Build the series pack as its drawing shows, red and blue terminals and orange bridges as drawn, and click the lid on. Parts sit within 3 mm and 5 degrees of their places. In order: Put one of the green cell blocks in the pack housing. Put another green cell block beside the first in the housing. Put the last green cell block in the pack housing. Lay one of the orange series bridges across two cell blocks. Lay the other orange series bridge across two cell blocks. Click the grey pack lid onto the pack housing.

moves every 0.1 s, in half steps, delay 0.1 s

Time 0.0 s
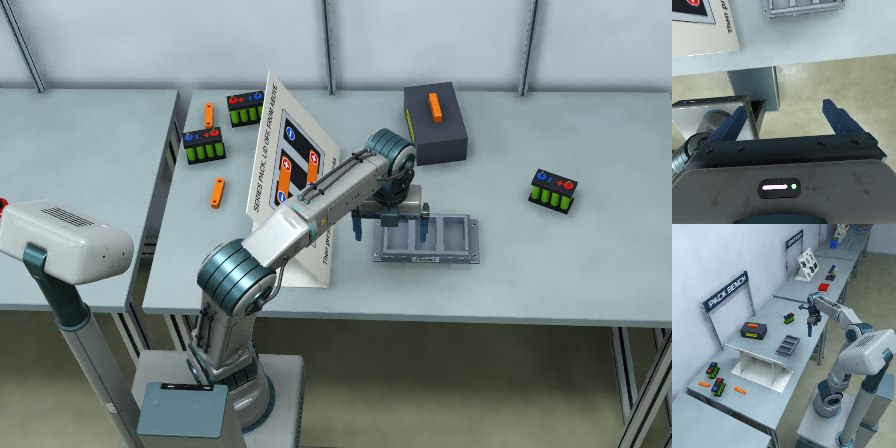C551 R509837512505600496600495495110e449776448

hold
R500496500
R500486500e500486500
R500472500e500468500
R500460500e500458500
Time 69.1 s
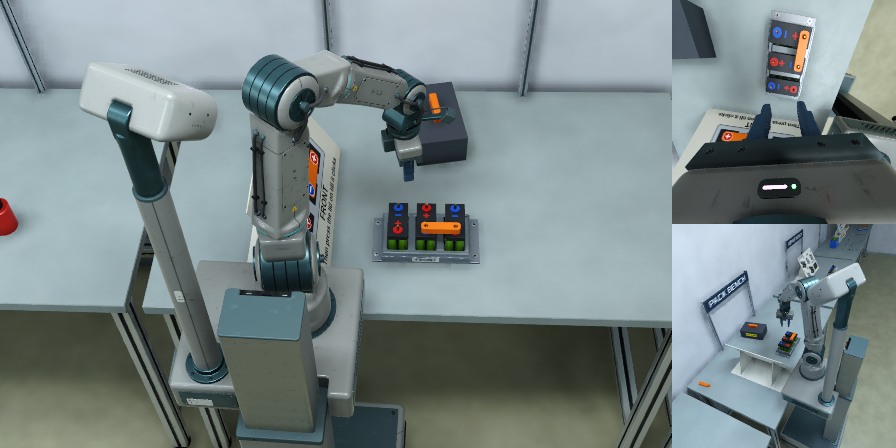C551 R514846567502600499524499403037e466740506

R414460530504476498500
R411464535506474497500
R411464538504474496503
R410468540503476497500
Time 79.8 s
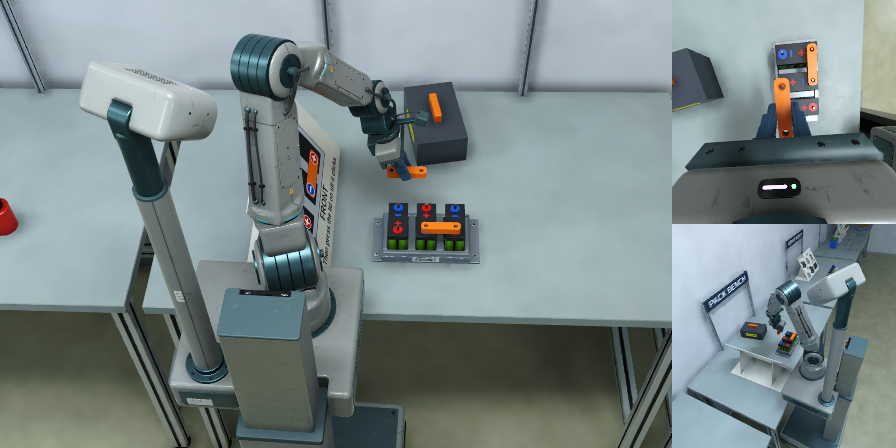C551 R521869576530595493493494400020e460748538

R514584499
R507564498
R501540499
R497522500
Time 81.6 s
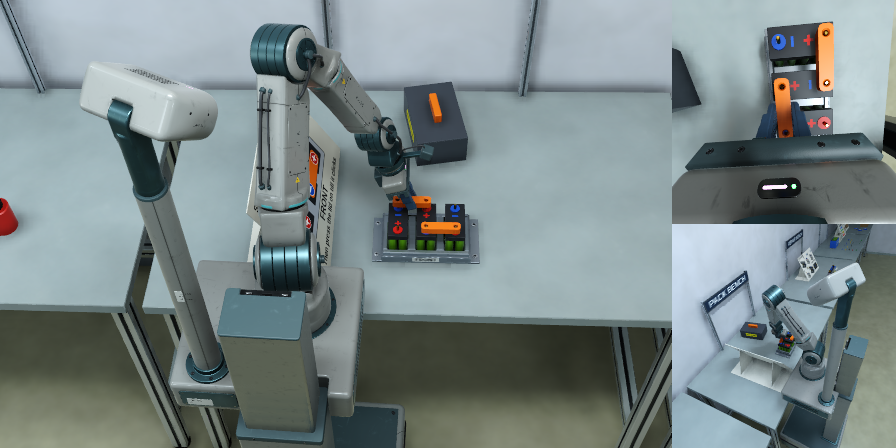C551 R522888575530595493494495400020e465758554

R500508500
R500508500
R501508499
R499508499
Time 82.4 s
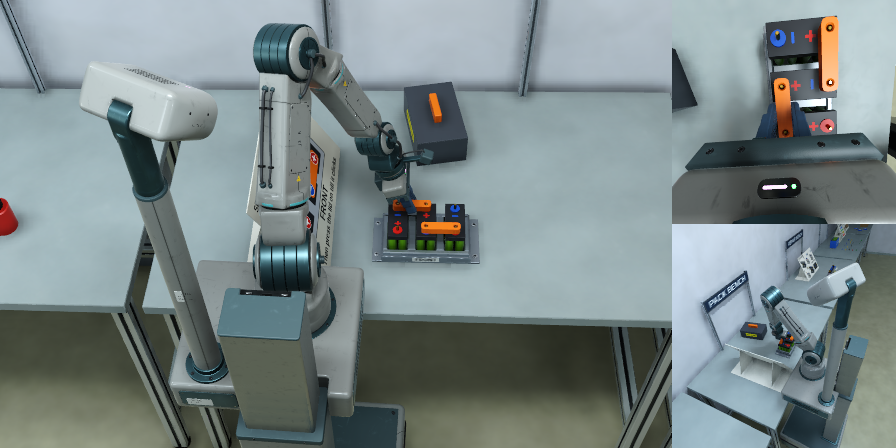C551 R522890575530595493494495400020e466760557

R500502500500500500514
R500500500
hold
hold
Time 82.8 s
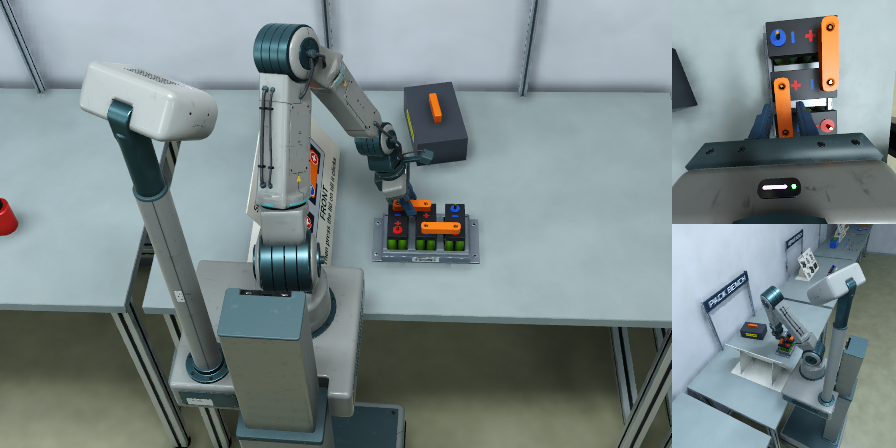C551 R522890575530595493494495400034e466760557

R500498500
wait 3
R500490500
R500478500
R502458504
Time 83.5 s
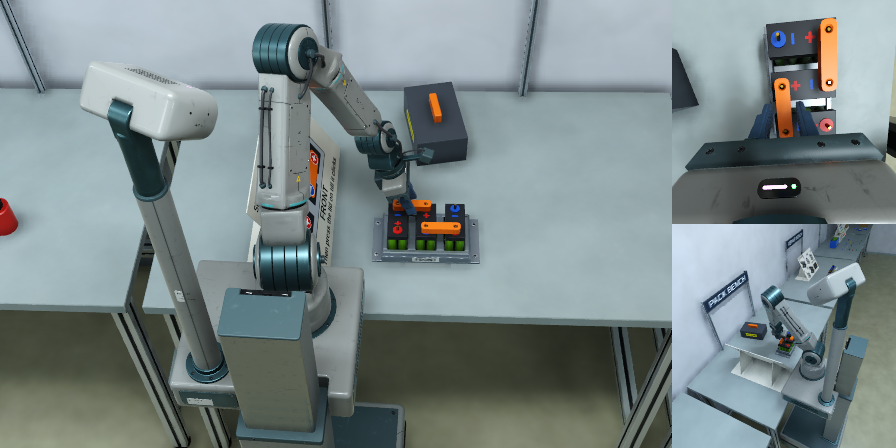C551 R522887575530595493494495400034e465758555

R503444511500498500500
R504444520497486503500
R504452522493474505503
R509460529493468505500
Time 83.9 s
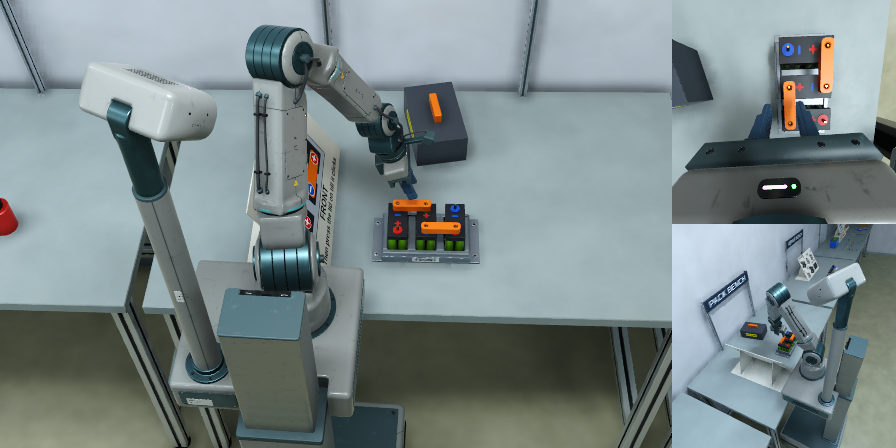C551 R523876579529596494504493400037e465752545

R509464535496466504500
R509466538496466504500
R510470539495466506500
R511476542495466506500
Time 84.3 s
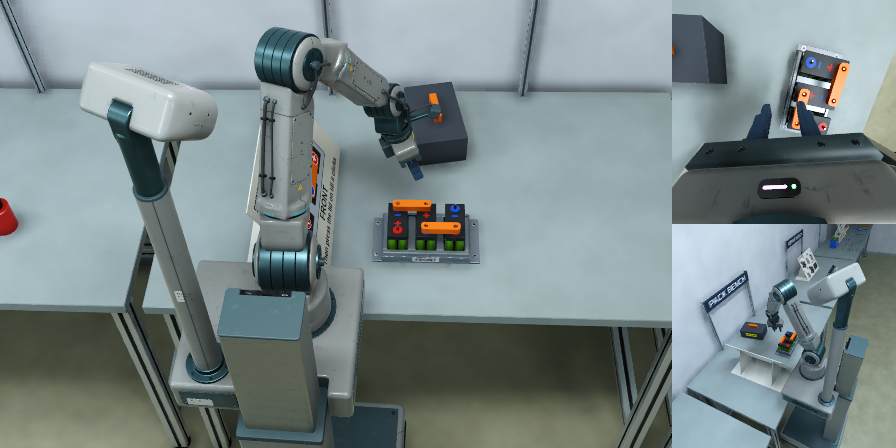C551 R525869587526596498530489405037e470750540

R511480545495468506504
R511484545495468506500
R509486543495466506500
R511488545495466506500
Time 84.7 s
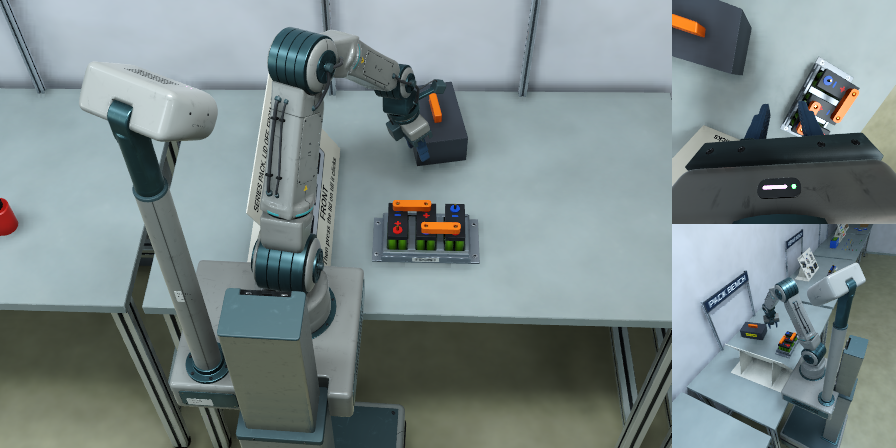C551 R528865598522598500556487418041e475751541

R511490548496466504500
R512494549496466504500
R512496546495468506503
R513496545495468506500
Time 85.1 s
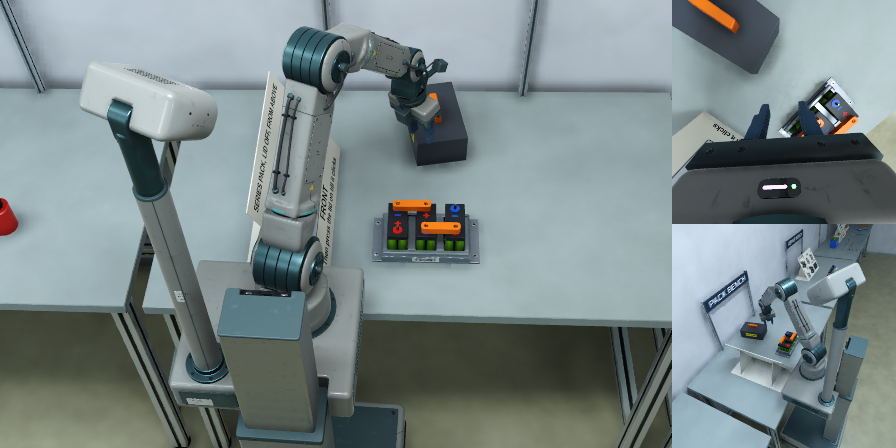C551 R530863607518598501573487433042e481754545

R515496546496466504503
R514496547496466504500
R511498548493466505500
R509500546493466505500
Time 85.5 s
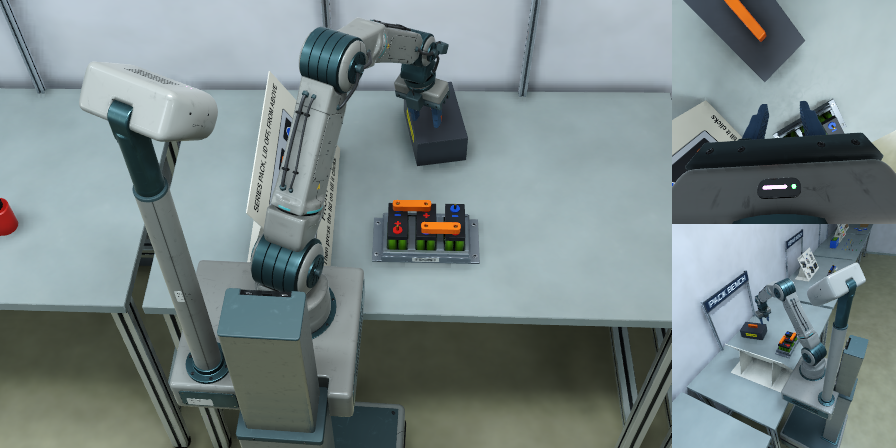C551 R533863617514599501588487455045e487759550

R511502545495468506500
R511502545496468504500
R511506545496468504500
R509508546495466506500
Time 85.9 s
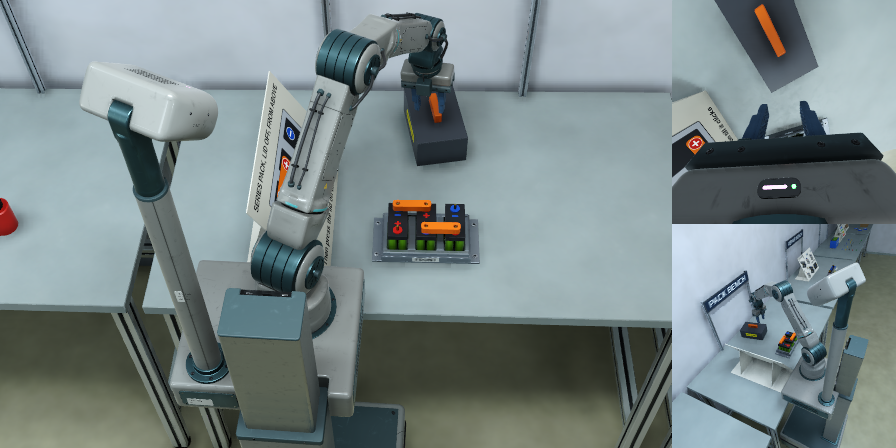C551 R535863627510599500597490479045e494766556

R511510545495466506500
R512512546496466504500
R511514548496468504500
R514522550496474504500
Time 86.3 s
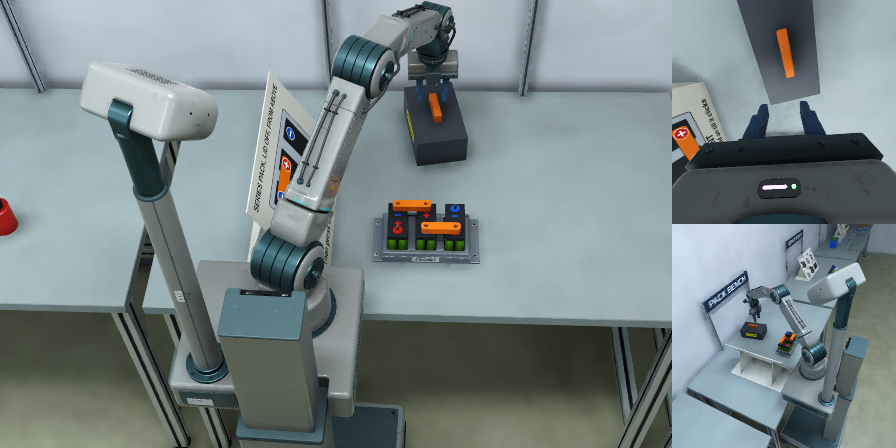C551 R538866637507600498600493505045e500777563

R517530556497482503500
R515540554499490501500
R508544548
R503536532
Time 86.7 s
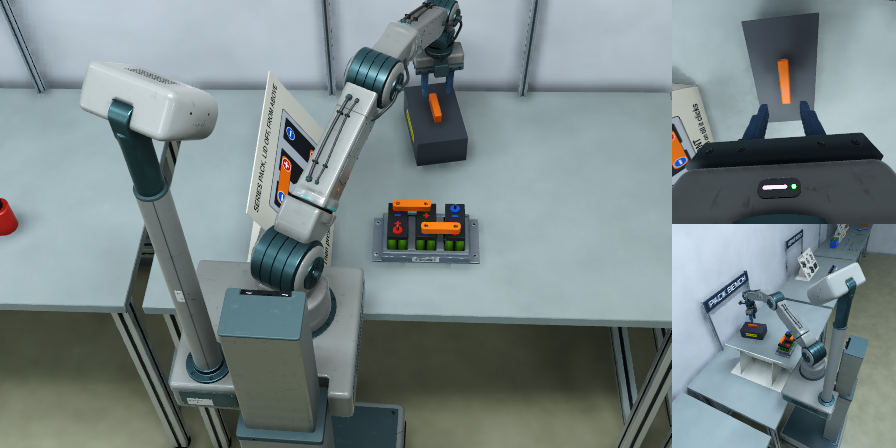C551 R541874648505600496599496514045e504793573

R501522517
R500508506
R500502503
hold
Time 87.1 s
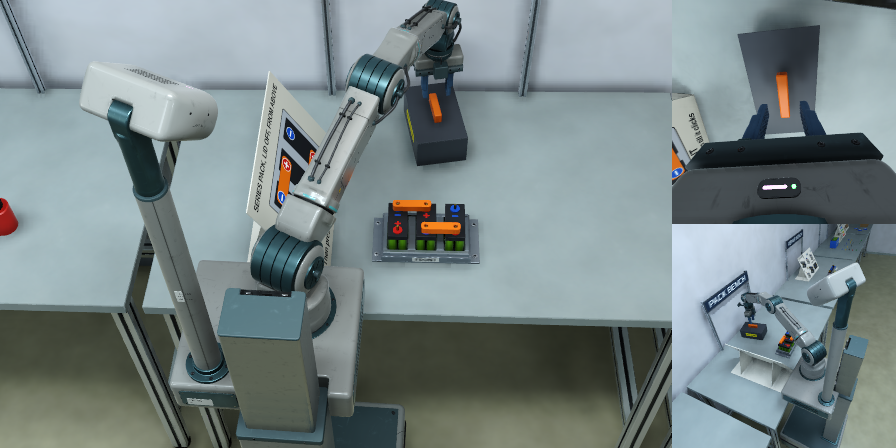C551 R541877651505600497599495514045e504797575

R500500500
hold
R500504500
R500510500500500500496
R499520499
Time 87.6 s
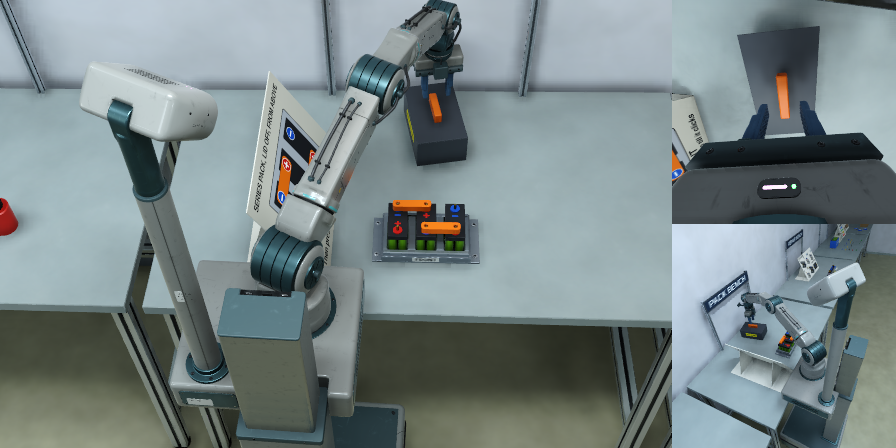C551 R541878651505600497599495514043e504798575

R500528497500500500493
R500536497
R500540500
R500538500
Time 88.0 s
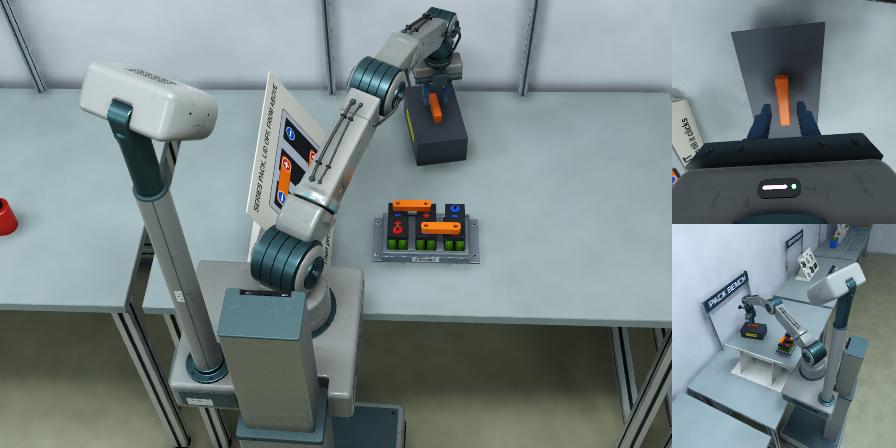C551 R541885650505600496599495514036e505801576

R500532500
R500522500
R500514500500500500497
hold
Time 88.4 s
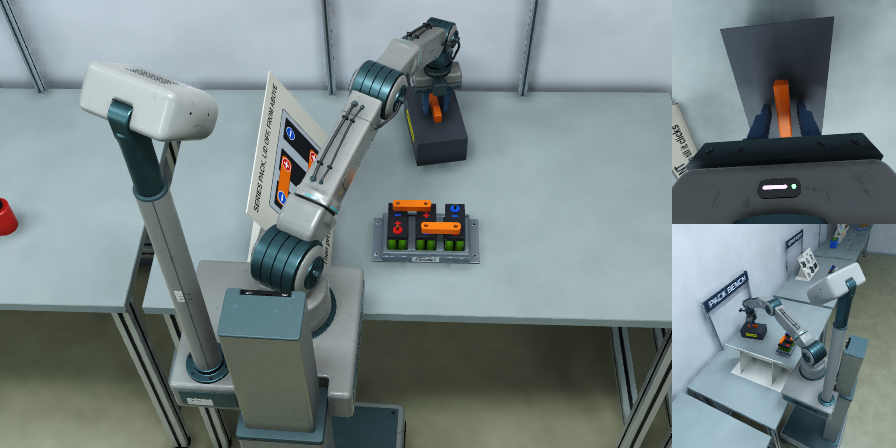C551 R541891650505600496599495514033e505803577

hold
R500500500501500499467
R500500500
R500500500500500500500
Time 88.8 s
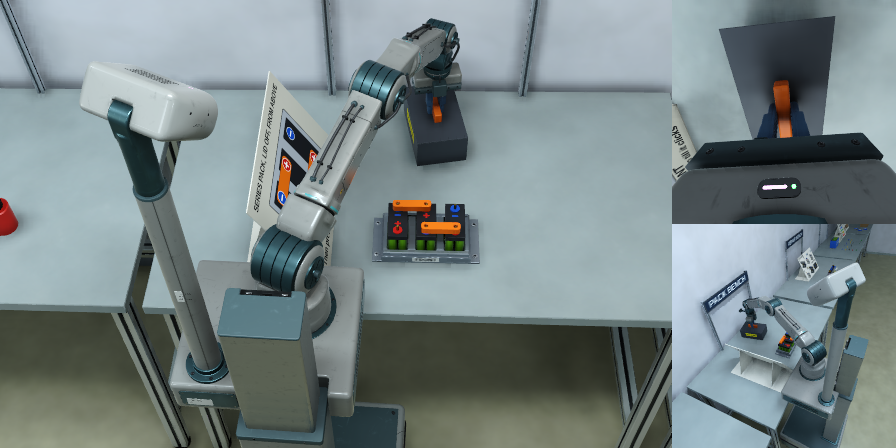C551 R541891650506600497599495514017e505803577

hold
hold
hold
R500490500
R499478499
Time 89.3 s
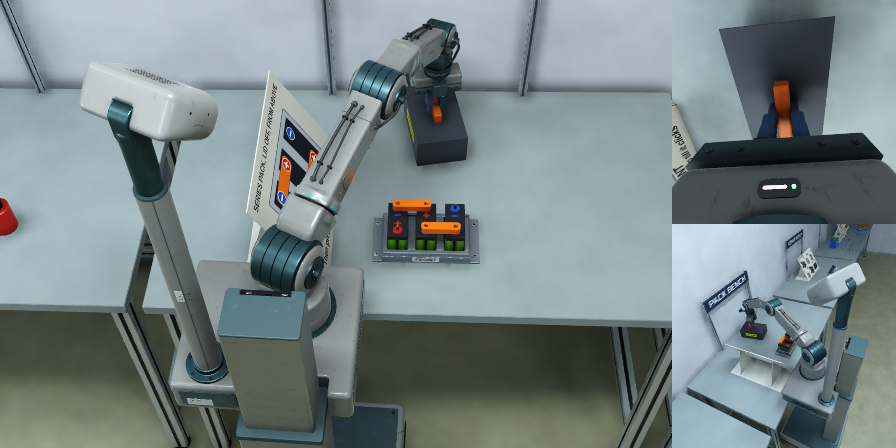C551 R541891650506600497599495514018e505803577

R500456494
R498438490
R496426483500504500500
R496426478500510500500
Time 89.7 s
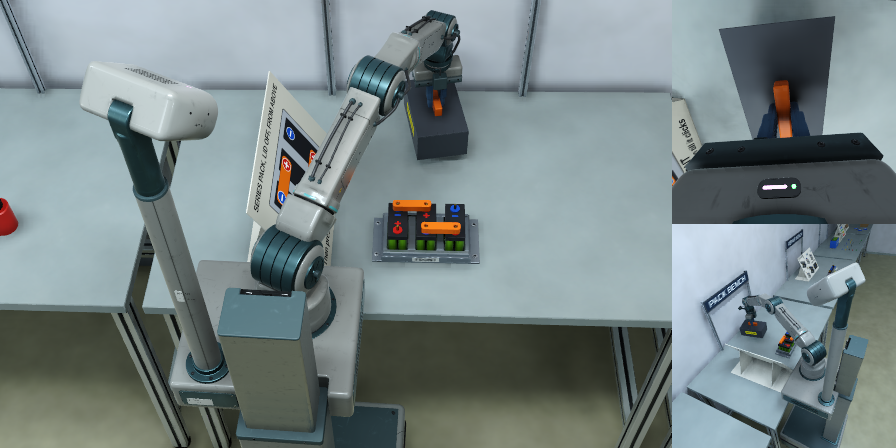C551 R540881649506600497599495513018e504794573

R496436472500520500500
R494448471499528501500
R496456469499532501500
R497460465500532500500
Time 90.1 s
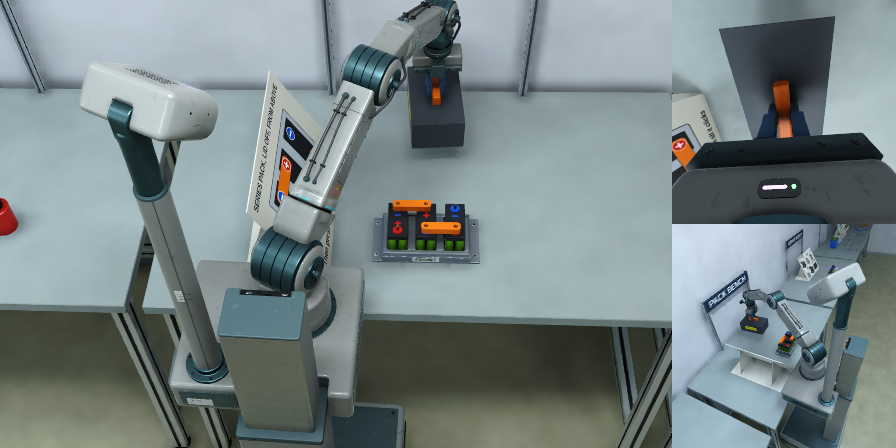C551 R539867642504600496600495493018e501784568

R497464459500532500500
R494468456500532500500
R494472456500532500500
R495474452500532500500
